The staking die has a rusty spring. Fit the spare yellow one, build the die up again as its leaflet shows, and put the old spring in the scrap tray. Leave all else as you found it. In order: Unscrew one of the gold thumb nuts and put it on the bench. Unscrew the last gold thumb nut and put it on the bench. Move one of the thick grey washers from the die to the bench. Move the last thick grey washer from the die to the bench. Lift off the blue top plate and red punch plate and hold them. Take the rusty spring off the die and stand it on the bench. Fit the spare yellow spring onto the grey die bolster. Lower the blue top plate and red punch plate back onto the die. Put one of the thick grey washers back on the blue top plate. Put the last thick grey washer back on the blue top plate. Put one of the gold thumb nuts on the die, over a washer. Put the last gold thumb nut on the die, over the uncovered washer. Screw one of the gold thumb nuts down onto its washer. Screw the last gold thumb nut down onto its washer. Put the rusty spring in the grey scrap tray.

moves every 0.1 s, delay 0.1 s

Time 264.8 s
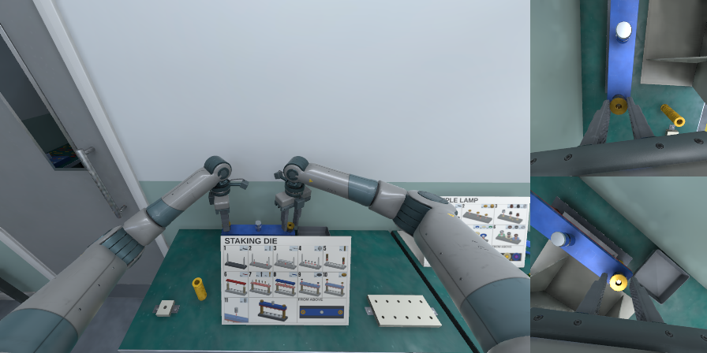C533 R526647376499600500586501551042e597583329 L462647376499600499521499402033e406606318

R500499499500500500497
hold
R500499498500500500497
hold
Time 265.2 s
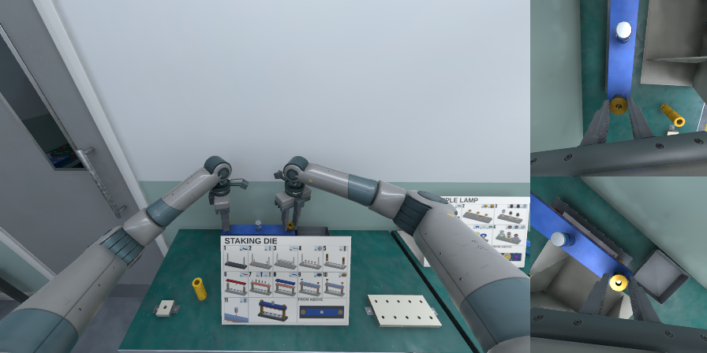C533 R525647376499600499586501551036e597583330 L462647376499600499521499402033e406606318

R500499498501500500497
R500499499
R500499499500500500497
hold
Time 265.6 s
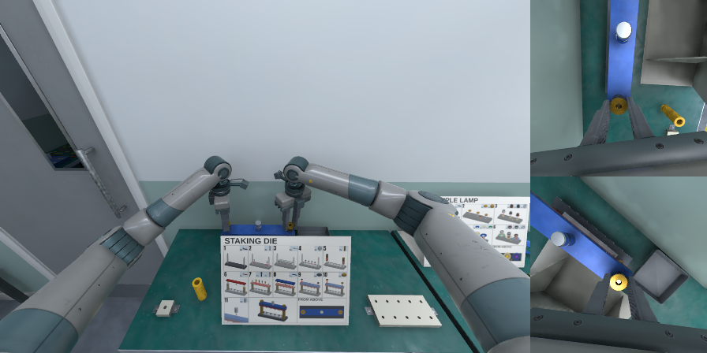C533 R526647376499600500586501551033e598583329 L462647376499600499521499402033e406606318

hold
hold
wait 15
R500499499500491500500
R500499499500475500500
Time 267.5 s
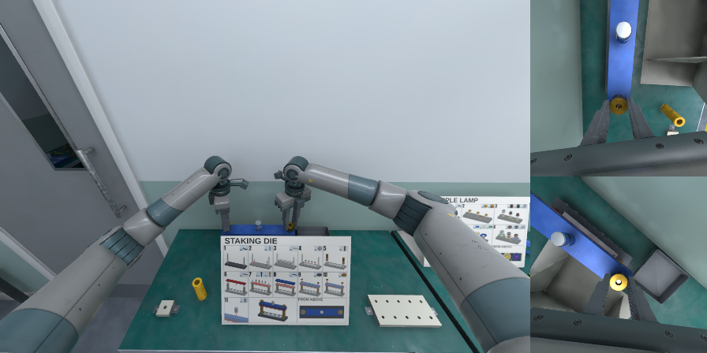C533 R526647376499600500586501551033e597583330 L462647376499600499521499402033e406606318

R500499498501461500500
R500499498501454501500
R500499498500452501500
R500499499500452500500
